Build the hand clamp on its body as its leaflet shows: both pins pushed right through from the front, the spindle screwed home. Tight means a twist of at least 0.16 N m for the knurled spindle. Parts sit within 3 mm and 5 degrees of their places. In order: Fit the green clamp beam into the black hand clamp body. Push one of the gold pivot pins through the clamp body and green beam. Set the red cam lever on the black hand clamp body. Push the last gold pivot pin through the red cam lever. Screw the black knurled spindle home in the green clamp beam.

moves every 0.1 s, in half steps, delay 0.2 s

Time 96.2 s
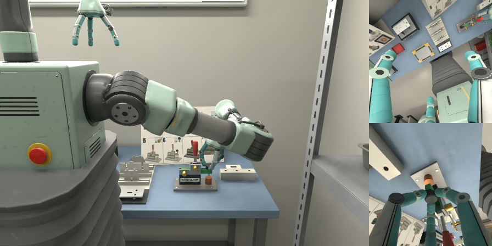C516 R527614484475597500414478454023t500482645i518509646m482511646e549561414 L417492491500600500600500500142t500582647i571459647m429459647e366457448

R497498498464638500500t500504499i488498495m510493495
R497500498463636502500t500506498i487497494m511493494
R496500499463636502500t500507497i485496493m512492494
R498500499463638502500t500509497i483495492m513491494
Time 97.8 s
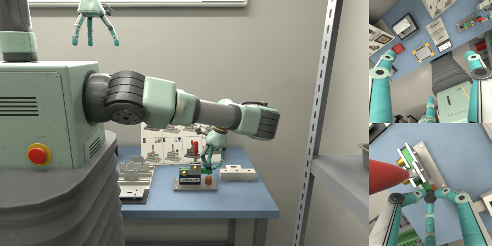C516 R527614484474597501592524531022t500482645i515509645m482509646e553547415 L417492491500600500600500500142t500582647i571459647m429459647e366457448

R497502498468614501500
R498502496481574500500m515493492
hold
R496502495496510499500
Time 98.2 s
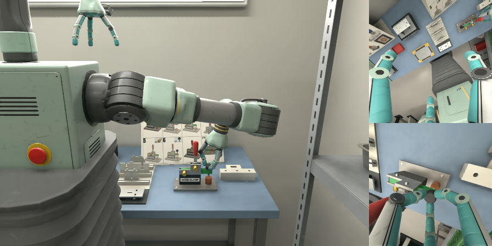C516 R527614485474597500590524464021t500483645i514509644m481510647e554545415 L417492491500600500600500500142t500582647i571459647m429459647e366457448

hold
hold
hold
R496500495499498504500t500506497i491496496m512494494
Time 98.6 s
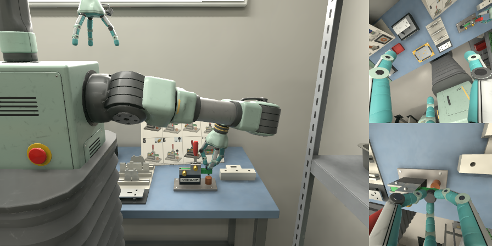C516 R527613485474597501583523449021t500483645i515509644m482510647e554545415 L417492491500600500600500500142t500582647i571459647m429459647e366457448

R498498496502490508500t500502499i497499499m504498498
R498496496512454510500t500499500i501500500m499500500
R498496496526412512500t500498500i501501500m498501500
R498496496538378508500t500497500i502501500m498502500
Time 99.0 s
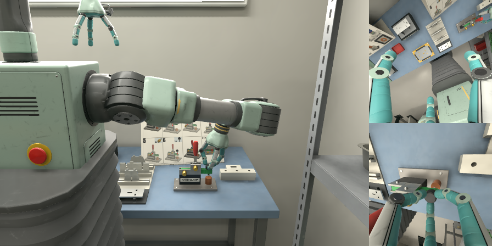C516 R527613485471596501585526454023t500482645i516510644m480510647e554545415 L417492491500600500600500500142t500582647i571459647m429459647e366457448

R499496497544366505500t500496500i502501500m498502500
R497496498547364502500i502501500
R497496498548362500500t500498501i502501501e493526500
R497496498548362500500t500498501i503501501
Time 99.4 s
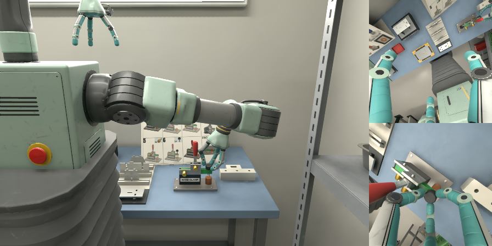C516 R527613485467595500593532516029t500478645i518511645m478512647e554546415 L417492491500600500600500500142t500582647i571459647m429459647e366457448

R499496497548362500500t500497501
R499496497548362500500i503501501
R499498497548362500500
R497498498548362500500
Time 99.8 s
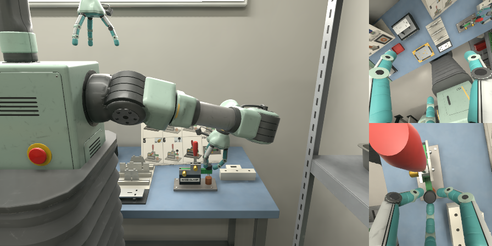C516 R527613485467595500552518583033t500475646i520512645m478512647e553550414 L417492491500600500600500500142t500582647i571459647m429459647e366457448

R497498498548362500500
R498496499548362500500
R499496497548362500500
R499496497548364500500e488532504
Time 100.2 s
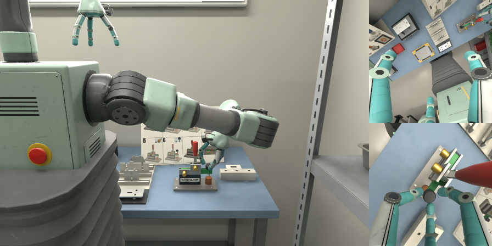C516 R527613485467594500478492597035t500475646i522513646m478512647e552553414 L417492491500600500600500500142t500582647i571459647m429459647e366457448

R498498496548364500500
R497498498548364500500
R497498498548362500500
R497496498548362500500
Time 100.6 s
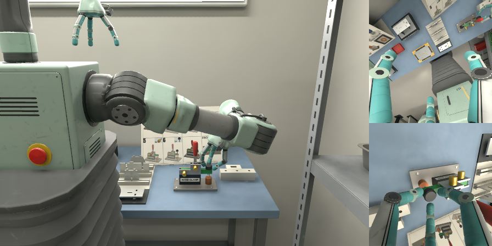C516 R527613484467594500418471549035t500475646i522513646m478512647e551557414 L417492491500600500600500500142t500582647i571459647m429459647e366457448

R499496497549362499500e481536507
R498496496548362500500
R499496497548364500500
R497498498548364500500
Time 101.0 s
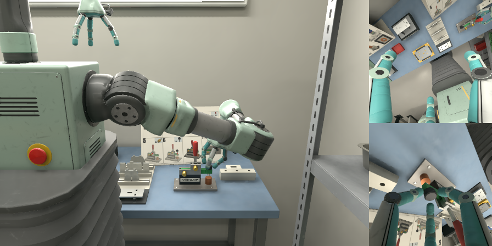C516 R527613485467594500410469470035t500475646i522513646m478512647e549561414 L417492491500600500600500500142t500582647i571459647m429459647e366457447

R497498498549362499500e473542511
R497498498547362495500
R497498498543368492500
R497498498530406494500
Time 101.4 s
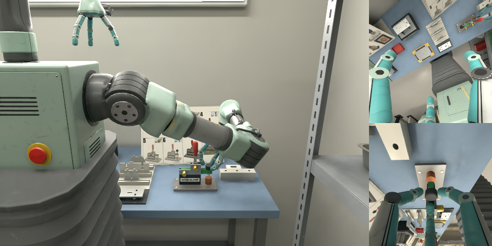C516 R527613485467595500460486410035t500475646i522513646m478512647e546567414 L417492491500600500600500500142t500582647i571459647m429459647e366457448

R498498496517448497500
hold
R499496497
hold
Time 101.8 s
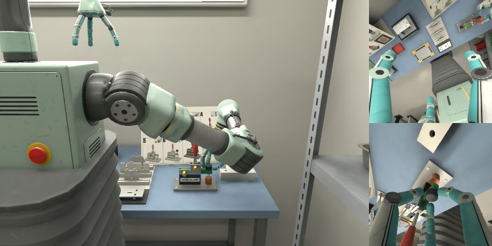C516 R527613484470595500509503400035t500475646i522513646m478512647e543572415 L417492491500600500600500500142t500582647i571459647m429459647e366457448

hold
R497500498501500496500t500504500i497498500m505497499
R497502498498506492500
R497504498488544492500t500504500i497498500m505498499e499500504
R497502498477586495500t500504500i497498500m500501500
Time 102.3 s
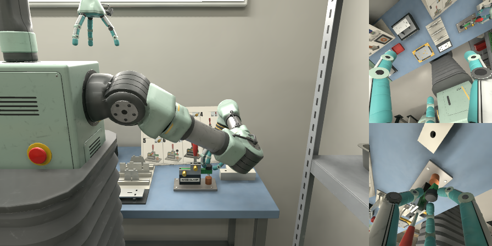C516 R527614484472596500509503400029t500478646i520512646m481511646e543572415 L417492491500600500600500500142t500582647i571459647m429459647e366457448

R499500497468622498500t500504500i501501500
R498498499464634500500t500504500i501501500e516470501
R497498498462640499500t500502499i496498499m502495499
R497496498464632500500t500508496i488493495m510491495
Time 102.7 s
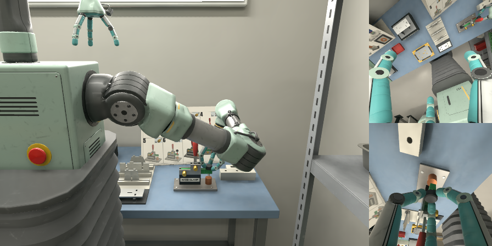C516 R527614484474597500465491407027t500481647i520511646m483513646e544570415 L417492491500600500600500500142t500582647i571459647m429459647e366457448

R497496498474596500500t500513493i481490490m515488491
R497496498486554500500t500511495i484493493m511492494
Rt500511495i484492492m511492494
Ri485493493m510492495
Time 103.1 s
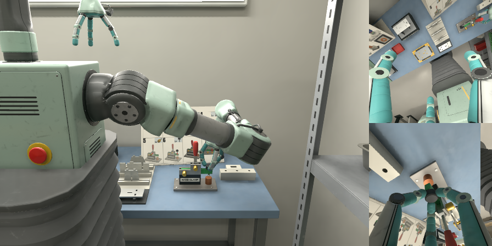C516 R527614485474597500415477452023t500482646i519510646m485511645e547564414 L417492491500600500600500500142t500582647i571459647m429459647e366457448

Ri484492492m511491494
Rt500513494i482491491m513490493
R498494496493522500500t500515493i479489489m516489491
R498494496483564501500e504490505
R498494496471606500500
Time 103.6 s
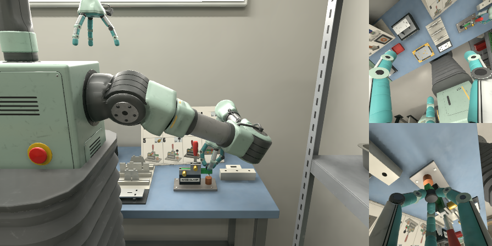C516 R527614485474597500413477457023t500482646i519510646m484511645e548564414 L417492491500600500600500500142t500582647i571459647m429459647e366457448

R498494496465630499500i479489488m515489491
R496494495469614499500
R496494495480574501500
hold
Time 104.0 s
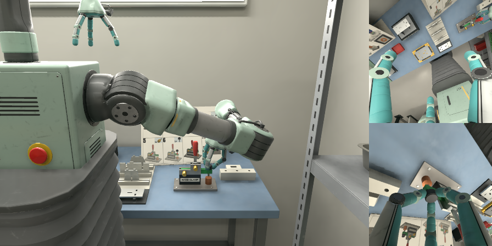C516 R527614485475597500404475513023t500482646i519510647m485511645e550559414 L417492491500600500600500500142t500582647i571459647m429459647e366457448

R495494497496510502500
hold
hold
hold
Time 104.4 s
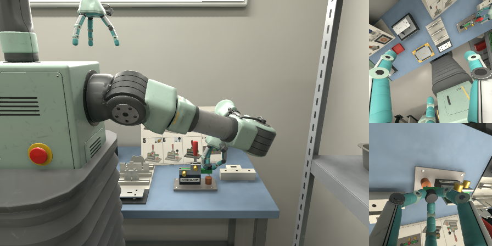C516 R527614485474597501410476536023t500482646i519510647m485510645e550558414 L417492491500600500600500500142t500582647i571459647m429459647e366457448

R496496495487542501500i478489487m513489493e497502505
R496496495476586501500
R496498495466624501500
R495498497466630501500
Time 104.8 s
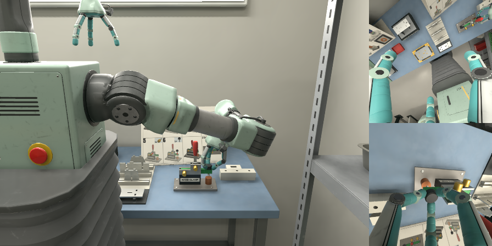C516 R527614485475597500414477545023t500482646i519510647m485510645e550558414 L417492491500600500600500500142t500582647i571459647m429459647e366457448

R495498497475596502500
R495498497484554502500
Rt501515493i476490486m510487494
hold
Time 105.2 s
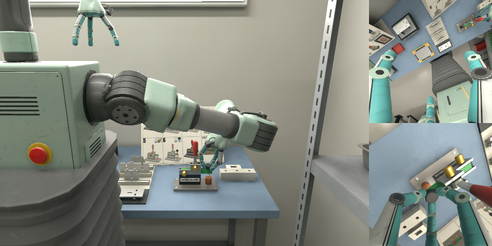C516 R527615484475597501459489591023t500482646i520508647m487512644e551555414 L417492491500600500600500500142t500582647i571459647m429459647e366457448

hold
Rt501515493i475492486m508485494
R495496497494524501500
R495494497483566501500
R495494497471608500500t501515492i475493485m508484494
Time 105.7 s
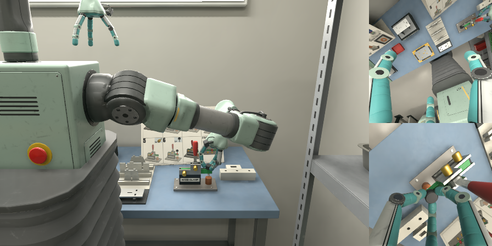C516 R527615484475597500463490593023t500482646i520507647m487512644e551555414 L417492491500600500600500500142t500582647i571459647m429459647e366457448

R495494497466632501500t501515492i474495485m507483494
R496494499463640502500t501515492i474497486m506481494
R498496499461640501500t501515492i475500488m507480493e500492507
R501498498468618501500t501515493i480503492m507477492
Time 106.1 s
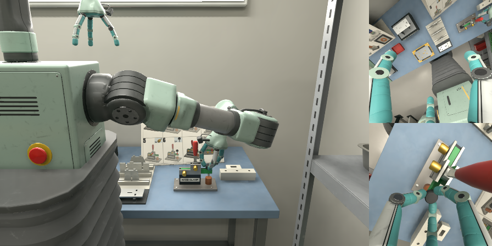C516 R527614484475597500509502600022t500482646i519504645m487513645e552552414 L417492491500600500600500500142t500582647i571459647m429459647e366457448

R502500497478576500500t501517492i484505494m508474491
Rt501515492i488503495m508473489
Rt501515493i490501496
R501502491t501514493m507472489
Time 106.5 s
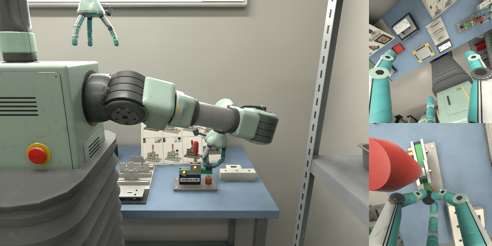C516 R526613485474596501570519569017t500482645i509506642m488517646e553550415 L417493491500600500600500500142t500582647i571459647m429459647e366457448

hold
Rt501515493i491501497
Rt501512495i494500498m508480492
Rt500504498i498500499m503494498
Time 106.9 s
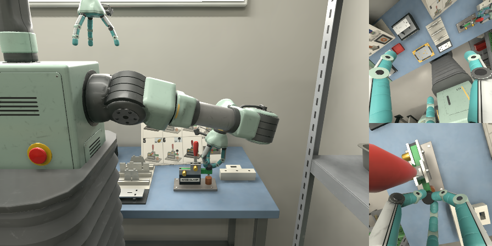C516 R526613485473596501572519567017t500482645i509506642m488517646e553550415 L417492491500600500600500500142t500582647i571459647m429459647e366457447

R501500491t500499500i501500500m499500500
Rt500498500i502501500m497501500
R500498493t500497500i502502500m496501500
Rt500496500i502502500m495501500
R501494496t500492501i509506503m491500501
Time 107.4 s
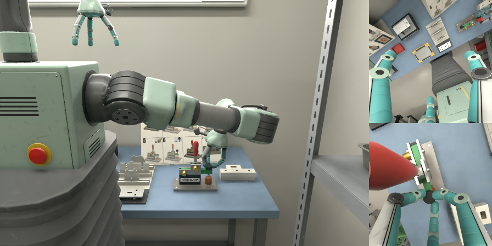C516 R527613485473596500572520567022t500480646i513507642m486518646e553550415 L417492491500600500600500500142t500582647i571459647m429459647e366457448

R502488497i512508504m491498501
R504476498i514509504m493497500
R507456497502496501500t500498500i506504502m496497500
R510436492505490503500i501501501
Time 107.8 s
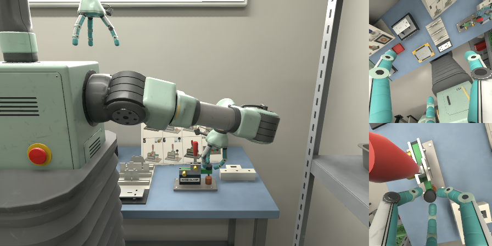C516 R527613484474596500572520567038t500473646i522513645m478517647e553550414 L417492491500600500600500500142t500582647i571459647m429459647e366457448

R515412481512476508500i499499500
R519396464518462512500
R521382454525450516500
R521380447528448519500
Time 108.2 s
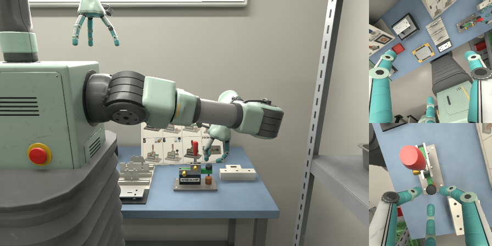C516 R529603483471596501566519573042t500471646i526515647m475515646e554546413 L417492491500600500600500500142t500582647i571459647m429459647e366457448

R517392452526456515500
R512412460519468510500
R508440474510482507500
R504464483
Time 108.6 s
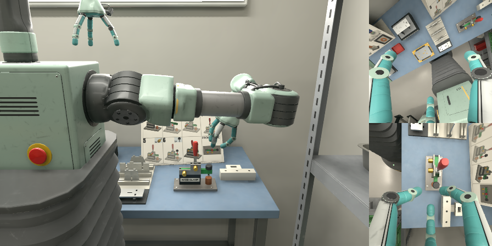C516 R532584476462592507543511590042t500471646i525515647m475515646e559534402 L417492491500600500600500500142t500582647i571459647m429459647e366457448

hold
R499492494
hold
hold
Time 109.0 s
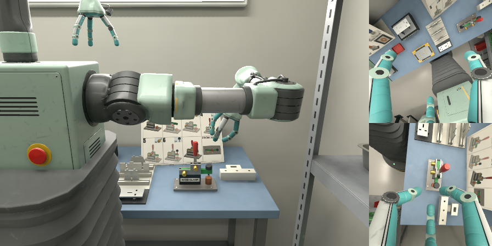C516 R533578473460591507537509592042t500471646i525515647m475515646e560529398 L417492491500600500600500500142t500582647i571459647m429459647e366457448

R498496496
hold
hold
hold
